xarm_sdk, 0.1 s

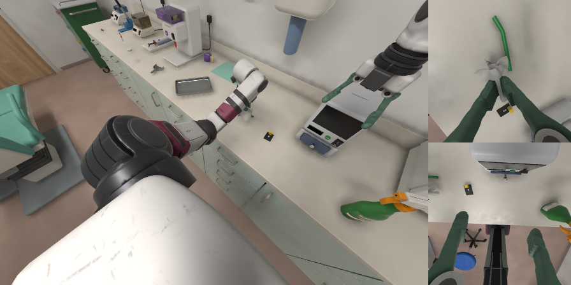R 556 0 302, 0 0 -100, -21 -98 0, 100. L 565 306 105, 32 0 -95, 95 2 32, 3. Camera 100 50 580, 38 39 -84, 71 -70 0
right.set_servo_cartesian([556.3, -0.4, 301.8, 180.0, 0.2, -12.2])
right.set_gripper_position(850)
left.set_servo_cartesian([564.7, 305.9, 104.7, 161.3, 0.1, 91.0])
left.set_gripper_position(28)

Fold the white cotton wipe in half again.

right.set_servo_cartesian([556.0, -0.3, 301.9, 180.0, 0.2, -12.2])
left.set_servo_cartesian([556.4, 305.2, 89.8, 153.3, 0.3, 91.0])
left.set_gripper_position(49)
